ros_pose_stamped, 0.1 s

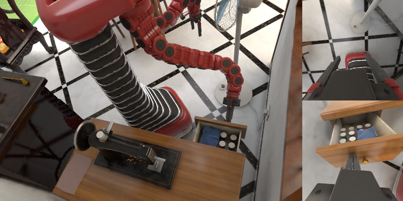R 310 -566 657, -58 -58 -57, -58 79 -21, 2. L 500 62 773, 0 0 -100, 0 -100 0, 80. Camera -42 -1014 1811, 3 58 -81, 88 -40 -26
right_pose: {position: {x: 0.3101, y: -0.5659, z: 0.6571}, orientation: {x: 0.231, y: -0.857, z: 0.231, w: 0.400}}
right_gripper: {position: 0.0019}
left_pose: {position: {x: 0.4996, y: 0.0617, z: 0.7735}, orientation: {x: -1.000, y: 0.000, z: 0.001, w: 0.001}}
left_gripper: {position: 0.0800}

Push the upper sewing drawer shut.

right_pose: {position: {x: 0.2990, y: -0.5763, z: 0.6566}, orientation: {x: 0.230, y: -0.856, z: 0.231, w: 0.401}}
right_gripper: {position: 0.0060}
left_pose: {position: {x: 0.4996, y: 0.0616, z: 0.7734}, orientation: {x: -1.000, y: 0.001, z: 0.000, w: 0.000}}
